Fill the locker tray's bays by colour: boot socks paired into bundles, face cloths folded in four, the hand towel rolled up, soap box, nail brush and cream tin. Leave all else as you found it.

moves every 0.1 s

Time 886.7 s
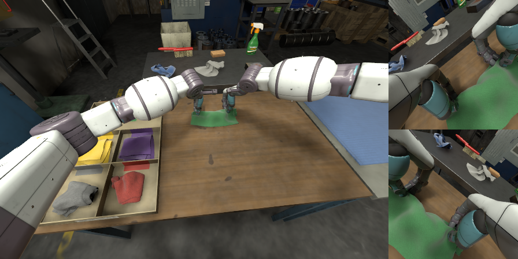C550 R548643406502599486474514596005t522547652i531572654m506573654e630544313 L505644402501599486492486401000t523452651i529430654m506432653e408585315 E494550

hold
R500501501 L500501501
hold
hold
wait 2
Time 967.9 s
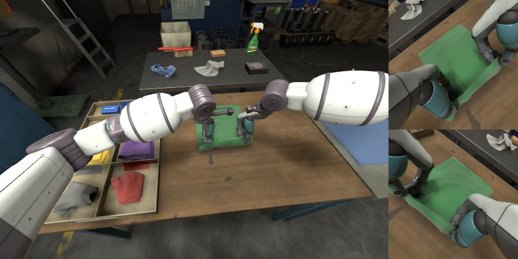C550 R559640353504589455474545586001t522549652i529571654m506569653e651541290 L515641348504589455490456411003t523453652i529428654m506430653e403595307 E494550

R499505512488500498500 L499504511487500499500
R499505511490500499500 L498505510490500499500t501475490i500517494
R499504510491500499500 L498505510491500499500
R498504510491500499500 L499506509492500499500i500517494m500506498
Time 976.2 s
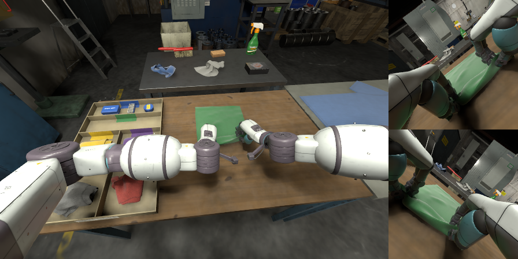C550 R557646358497595532474469591000t524551650i531573655m506570653e661554271 L515646352497595532492532405004t522457654i530432656m506434656e398601301 E494550

Rt501519493i499482493 Lt500490497i500508497m500503498
Ri498481492m500494497 Lt501479494i499514495m500506496
Rt500520492 Lt503469489i499521491m501509494
Rt501520492 Lt503467487i498523490m501511494
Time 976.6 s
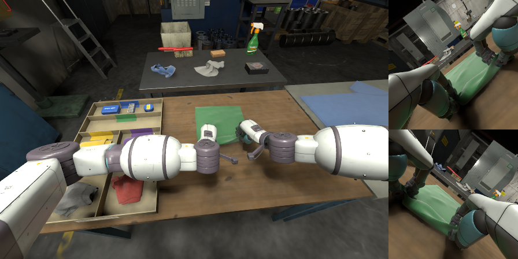C550 R557646358497595532474468591000t523551651i529573655m506569653e661554271 L515646352497595532492532405001t523455654i534434656m506434655e398601301 E494550

Li497522490
Li493519491
Li490515493
hold
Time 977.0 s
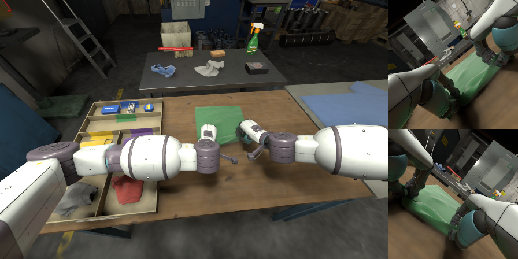C550 R557646358497595532474468591000t523551651i529573655m506569653e661554271 L515646352497595532492532405000t521454654i536436655m506434655e398601301 E494550

hold
Li495519492
hold
hold
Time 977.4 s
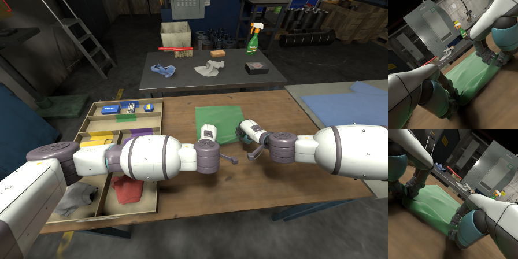C550 R557646358497595532474468591000t523551651i529573655m506569653e661554271 L515646352497595532492532405000t521455654i535436655m505434655e398601301 E494550

hold
R502500502499500500500 L500500501499500500500
R502499503497500500500 L500499503497500500500
R502496504496500499500 L500496504496501500500
R502495505495500499500 L500494504495501500500
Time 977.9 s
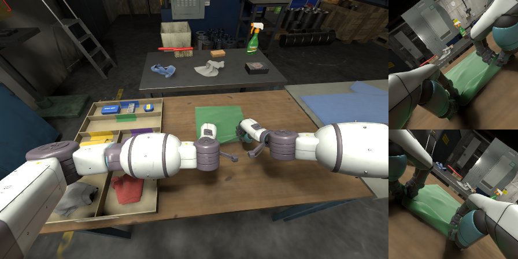C550 R557645358497596529474471592000t523551651i529573655m506569653e661553271 L515645352497596529492529405000t521455654i535436655m505434655e398601301 E494550

R502493506495500499500 L499492504495500499500
R501492506495500500500 L499491504494500499500
R501492505495500500500 L499491505494500500500
R501493504495500499500 L500491504495501500500e500490506
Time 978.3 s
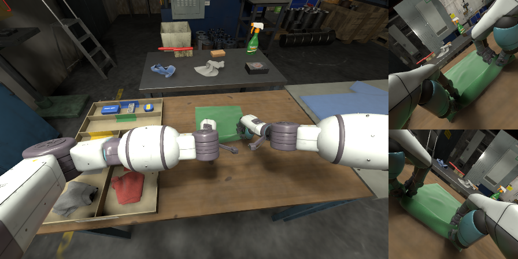C550 R558642360498597522474478594000t523551651i529573655m506569653e661550272 L515642354498598522492521403000t521455654i535436655m505434655e398598302 E494550

R500494503495500499500 L500493503496500499500
R500495503 L500494503497500499500
R500498501498500500500 L499497502498500500500
hold
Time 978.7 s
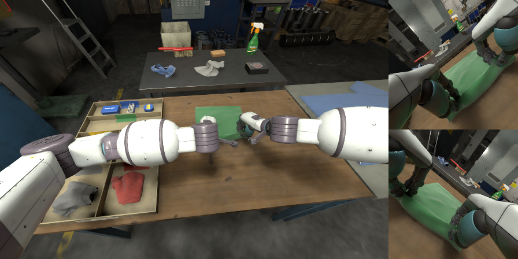C551 R558641361498598517473483595000t523551651i529573655m506569653e660549274 L515640355499598517492517402000t521455654i535436655m505434655e398596304 E494550

hold
hold
R500497504499500500500 L500499503499500500500
R500495507497500500500 L500498506497500500500
R499494512496500499500 L500496512495500499500
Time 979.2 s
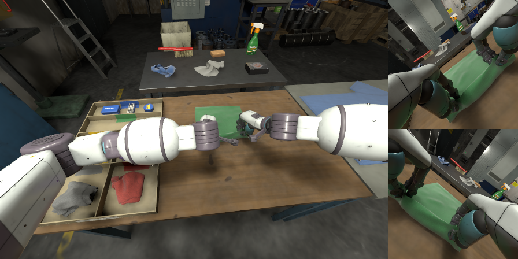C550 R558639362498599515473485595000t523551651i529573655m506569653e660548275 L515639356498599516492515402000t521455654i535436655m505434655e398596304 E494550

R497495514495500499500 L499496516494500499500
R496495518494500499500 L498497519494500499500e501491506
R498498519493501499500 L498499520494500499500e501491506
R498499520493501499500 L497500520494500499500
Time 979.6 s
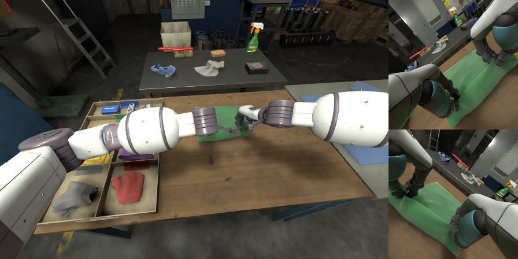C551 R557638368500600507474493596000t523551651i529573655m506569653e657546281 L514638362500600507492507401000t521455654i535436655m505434655e399593306 E494550

R498500518493500500500 L498501518493500499500
R499499510493500500500e492491514 L498500510492500499500
R501498501492500499500 L499499500492500499500
R501498493493500499500 L500498491493500499500
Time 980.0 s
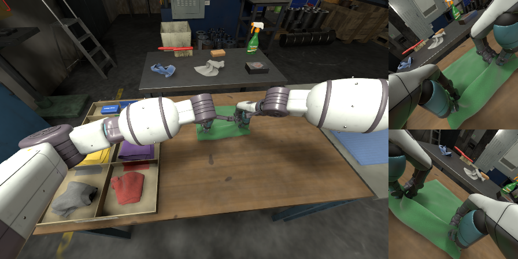C551 R557637372500600497474503596000t523551651i529573655m506569653e653542286 L514638366501600496492497400000t521455654i535436655m505434655e400591307 E494550

R501497490494500499500 L501496490494500500500e500495501
R501499491 L501498492
hold
hold
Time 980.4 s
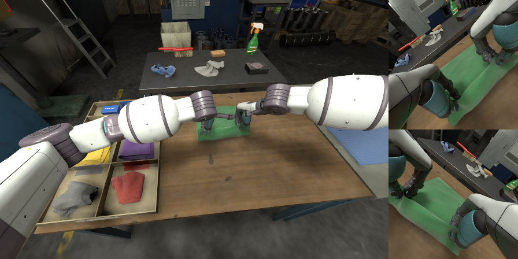C550 R557637369501600492474508596000t523550651i529573654m506569653e653541287 L514638363501600491492491401000t521455654i535436655m505434655e400591308 E494550

Ri500481493
hold
R500500500
Rt501521491
R500501501497500500500i500481492 L499500501497501499500
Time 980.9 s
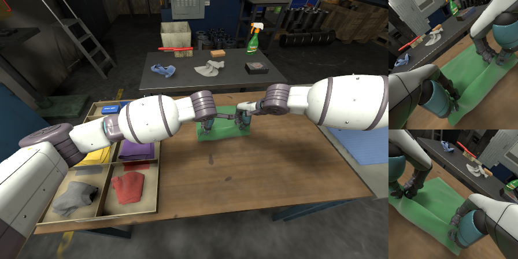C550 R557637369501600492474508596000t523550651i529572655m506569653e653541287 L514638363501600491492491401000t521455654i535436655m505434655e400590308 E494550

R500501502494500500500 L499500502494501499500
R499501504491500499500 L499500504491500499500
R499502504488500499500m501494498 L500501504488500499500
R499502505487499499500i499481493 L499501505487500498500
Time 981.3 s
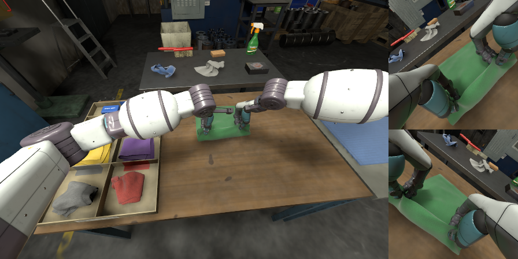C550 R557638370502598480474520595000t523550651i530572654m506569653e650540291 L514638364502598480491480402000t521455654i535436655m505434655e401590309 E494550

R499502505486499499500 L500502504486500498500
R499502505486500498500t501522491 L500502504486500499500
R499502505486500498500m500494497 L500502504486500499500
R500503505486500498500i499481492 L499502505487500498500e508496505
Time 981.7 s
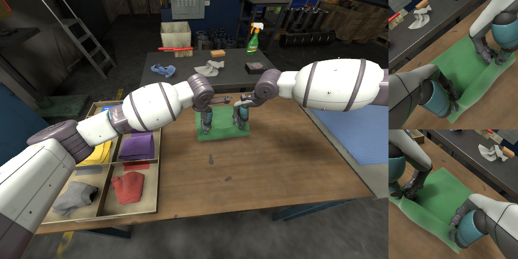C550 R556638371503593464474536590000t523550652i530572655m506568653e645539298 L514638364503593463491464407000t521455654i535436655m505434655e405590311 E494550

R501504504486500499500 L499503505487500498500
R501504504486500499500 L499504505486500499500
R500504504486500499500t502523491 L499505504486500499500
R500504505487500498500 L499504504486500499500
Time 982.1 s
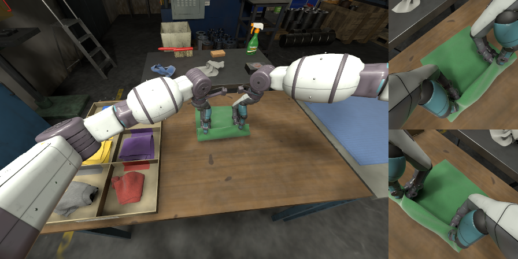C550 R557640372505583444475555580000t523549652i528571654m506567653e638540305 L514640366506583444490445417000t521455654i535436655m505434655e410589313 E494550

R499504505487500498500e480502519 L499504504487500499500
R499505505490500499500e482502516 L499506505490500499500
R499505506494500499500 L500506506494500499500
R500507507 L499506508
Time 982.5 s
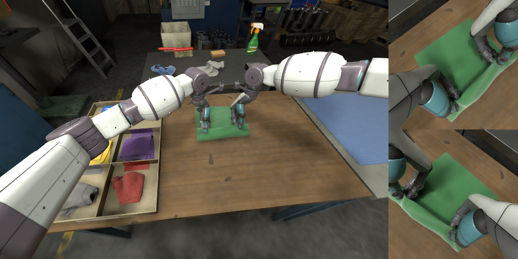C551 R556642373506574433476566571000t523549652i528571654m506567653e631542312 L513642367507574433489434426000t521455654i535436655m505434655e415590314 E494550

R499509508499500500500 L499508509499500500500
R500507509499500500500 L499507509
R499505508 L499505507
R499504504 L498503503
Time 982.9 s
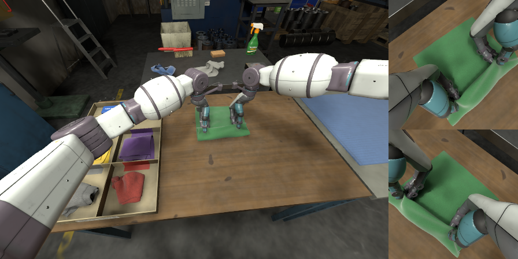C551 R556645377506573432476567570000t523549652i528571654m506567653e628544314 L513645371507573432489433427000t521455654i535436655m505434655e417590315 E494550

hold
hold
Rt502524490 L500500500
hold
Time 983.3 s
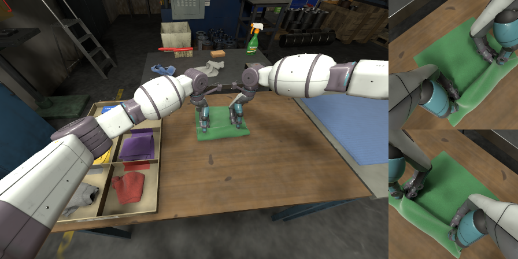C550 R556645377506573432476567570000t523549652i528571654m506567653e628544315 L513645371507573432489433426000t521455654i535436655m505434655e417590315 E494550

R501500501501500500500t501519492i501484494m500496498 L500500501501500500500t504471489i494517492m501510495
R501500501505500500500t501514495i501487496m500497499 L501499500504501500500t503481493i495509495m501505497
R500499501509500501500t500513495m500498499 L501499500508501501500t501493498i496500498m500499499
R500498501513500502500t499507498i500492497m500501500 L501498500513500502500t501502499i496492500m500494499
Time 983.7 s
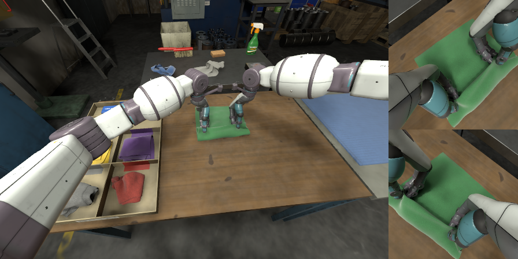C551 R556645377506576435476564573000t523549652i530571655m506567653e630543313 L513645371506576435489436424000t520454653i533434655m506433655e416590314 E494550

R500497501516500502500t498497500i500499499m500504501 L501498500516500502500t502499500i497497500m500498500
R500497501517500502500t498493501i500504500m500507501e519493483 L501499500517500502500t502503500i497495499m500495499
R500498501517500502500i500502500m500504501e518493483 L501499500516500501500m500497500
R500498502517500502500t499491501i500506500m500506501 L501499500517500501500t501507500i499493499m500495500
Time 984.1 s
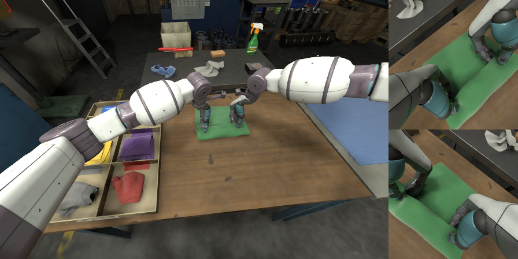C550 R556645379504590456474544586010t522543653i530574655m506574654e637541306 L513645372504589455491456411009t521456653i529427654m506427654e410590313 E494550

R501500500517500502500t500496500i500502500m500502500 L500499500517500502500t500503500i500497500m500499500e485500496
R501500500517500502500t500495500i500505500m500505500 L501500499516500502500t500504500i501496501m500496500e487501497
R501499500516500502500t500499500i500501500m500501500 L501499499516500502500t500503500e488501496
R500496499517500502500t500496500i500504500m500504500 L500497499517500502500t500506500i501495500m500494500
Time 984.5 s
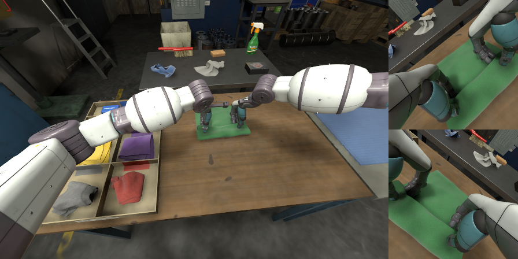C550 R556644380502597477474522594020t521537653i530578655m506578655e644541299 L513644373502597477492477403019t522461653i529422655m506423654e404590310 E494550

R500494497516500502500t500498500i500502500m500502500 L500495497517500501500t500502500i501498500m500497500
R500492494515500502500t500495500i500505500m500505500 L500492494515500501500t500504500i500496500m500495500
R500488491513500501500t500499500i500502500m500502500e514502481 L501489491512500501500t500502500i500498500m500498500
R500488484508500501500t500496500i500504500m500504500 L502488486507500501500t500506500i500495500m500495500
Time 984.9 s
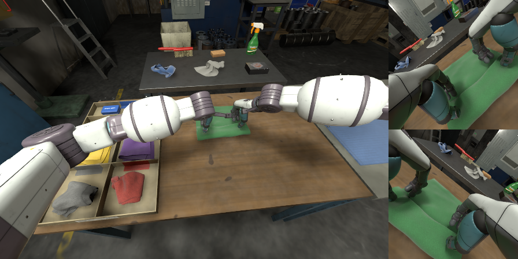C550 R556640379500600498473502596028t521534653i530582655m506582655e650544291 L513641372500600498492498400028t521466653i530418655m506417654e401591308 E494550

R500490480504500501500t500498500i500502500m500502500 L501491481504500501500t500503500i500498500m500498500
R502496478502500500500t500495500i500505500m500505500 L501495478502500501500t500505500i500496500m500496500e495501497
R503500480502500500500t500498500i500502500m500502500 L501499479502500501500t500502500i500498500m500498500e495502497
R502501484502500500500t500495500i500504500m500504500 L502501483502500500500t500505500i500495500m500495500e497502498
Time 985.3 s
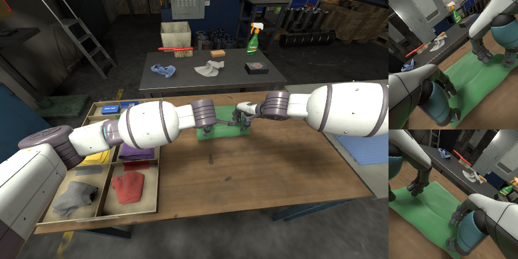C550 R556638371500600504473496596036t521530653i530586655m506587655e655544284 L514638364500600503492503400036t521470653i530414655m506414654e399592307 E494550

R501502490502500500500t500493500i500506500m500506500 L501502488t500507500i500493500m500493500
R500501495t500490500i500509500m500509500 Lt500510500i500490500m500490500
Rt500492500i500508500m500508500
hold
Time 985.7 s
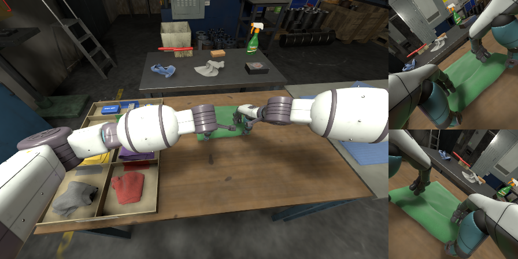C550 R557638368500600506473495596054t521521653i530595655m505595655e656545282 L514638361500600505492504400055t521480653i530404655m505404654e398592306 E494550

hold
R501504499502500500500 L501503499503500501500
R501507498504500501500 L501506498505500501500
R502511497507500501500 L501511497508501501500
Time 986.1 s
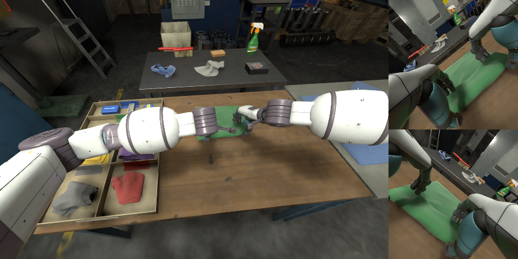C551 R557640368499600508473492596057t521519653i530597655m505597655e656546281 L514640361499600508492507401058t521481653i530403655m505403654e399593306 E494550

R501511497508500501500t501501500i499499500m500499500 L500511499509500501500t500499500i500501500m500501500
R501511496507500501500 L500512499508500501500
R500509497505500501500i500498500m500498500 L501510500505500500500i500502500
R501509499t500501500i500499500 L501508500t500497500
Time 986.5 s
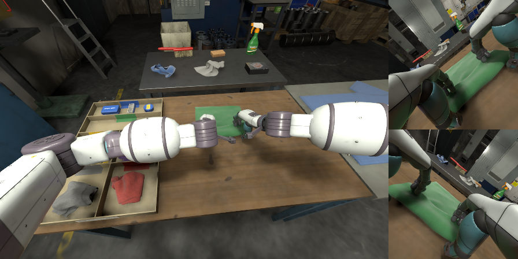C550 R557644367498599517474483595055t521520653i530596655m505596655e658550278 L514644361498598518491518402056t521480653i530404655m505403654e398596304 E494550

R500508501t500501500i500499500 L500507501501500500500t501493500i500504500m500502500
R500506502 L500505501t500499500i500501500m501500500
L500504501m500501500
R500501500
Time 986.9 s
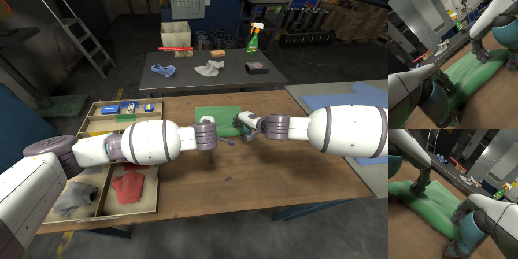C550 R557646368498598518474483595054t521521653i530595655m505595655e657551279 L514646361498598519491518402051t522477653i530406655m506404654e399598303 E494550

Lt500503500
hold
R500501501 Lt500503500
Re499497503 Lt500504500
Rt500501500 Lt500504501e500498501
hold
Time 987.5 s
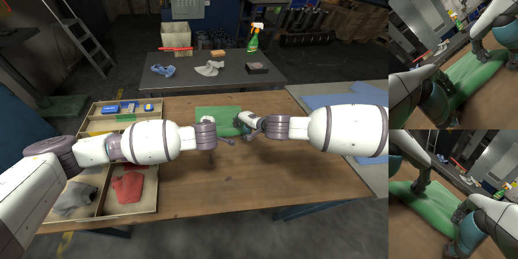C550 R557645368498598517474483595053t521521653i530595655m505595655e657550279 L514645361498598518491518402052t521478653i530406655m506405654e399597303 E494550

Lt500504501
hold
Rt500499500
R500501500t500501500i500498500m500498500 Lt500501500i500501500m500501500
Rt500503500 Lt500497500i500502500
R499501500t501508499i500495499m500497499 L499502500t501492499i500505500m500502500
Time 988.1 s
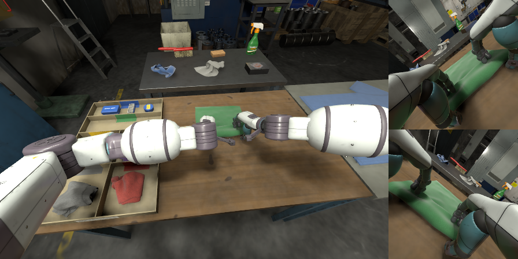C550 R557646368498598518474483595051t521522653i530594655m505594655e657550280 L514646361498598518491518402052t521478653i530406655m506405654e399597304 E494550

Rt501516497i500489498m500495498 L498502502t501483497i500510498m500505499
R499502502501500499500t501517497i500488498m500494499 L498502503t501481497i500511498m500506499
R499501502t501520495i500486497m501492498 L498501503t501479495i500514497m500509498
R499501501t502518495i500487497m501491498 Lt501482495i500513497m500509498
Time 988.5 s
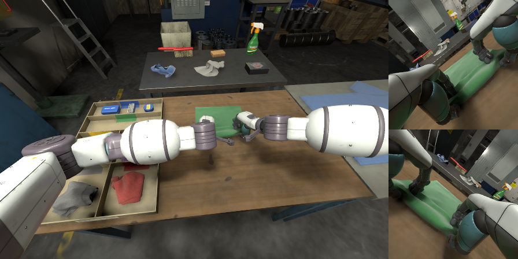C551 R557646368499598518473482595022t523542650i530582652m506587653e656550280 L514646362498598518491518402022t522458650i530419653m506412653e398597303 E494550

R500500501501500500500t501514497i500488498m500492499 L499500502t501487496i500511498m500509499
R500501502502500500500t501509498m500493500 L499501501501500500500t501491498i500508499m500507500
R500501502502500500500t500509498i500490498m500494500 L499501502503499500500t501491498i499509499m501506500
R500501502503500500500t500511497i500489497m500493499 L499501502503500500500t501490497i499510498m501506499
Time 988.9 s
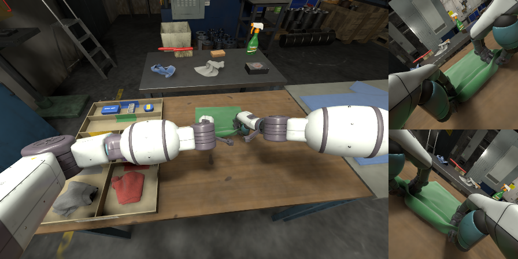C550 R557646369499598520473480594008t524549649i530576652m506579652e656551280 L513646363498598520492520402007t523450649i530425652m506421653e398597303 E494550

R500501503503500501500i500489497m500494499 L500501502503500500500t501489497i500511497m500506499
R501501503503500501500t500512496i499488497m500494499 L500501502503500500500t501487496i500512497m500506499
R501502503504500500500t501514496i499486496m500494499 L501502502504500501500t501486495i500512496m500506498
R500502502504500500500t501515495m500494498 L500502503504500501500t501484494i499514495m500507498
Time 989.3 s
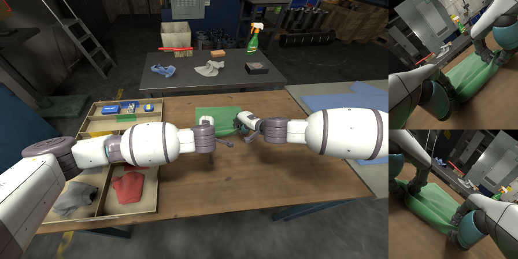C550 R557646370498597525474475593005t523550650i529575653m506576653e657552280 L514646364498597525491525403005t524451650i530426653m506424653e398598303 E494550

R500502501504500500500t501516494i500485495m500493498 L500502502504500501500m500507498
R500501502505500501500t501516494i500484495 L500500502505500500500t501483494i500515495
R501501502505500501500 L500500501505500500500
R501501502505500500500i500483494m501493497 L499500502505500500500m501507498e500499500
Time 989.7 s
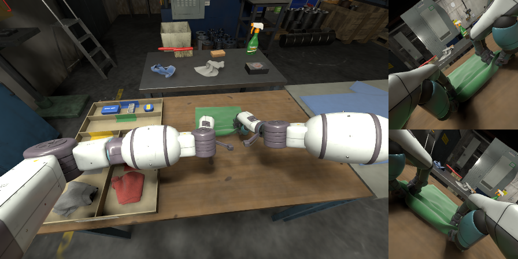C550 R556646371497595531474469592004t523550650i529575654m506575653e657554278 L514646364497595531491531405004t524450650i530426654m506425653e398599302 E494550

R500500502504500500500t501517494 L499500502504500501500t501482493i499516494
R499501502503500500500m500492498 L500499502503500501500
Rm500492497 Lm500507497
R500501501501500500500t501518493i499482494 L500500500i500517494m500507497
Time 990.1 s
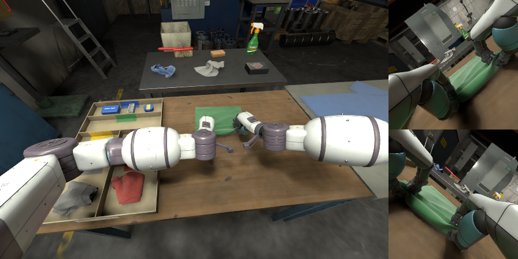C550 R556646371497594535474466590004t524550650i530575654m506574654e657555278 L513646365497594535491535407004t524450650i529426654m506426654e398599302 E494550

Rm501492497
hold
Rt501519493i500481493 Lt500481493m500507497
Rm500492496
hold
Rm500491496 Lm501508497
Li499518493
hold
Lt500481492
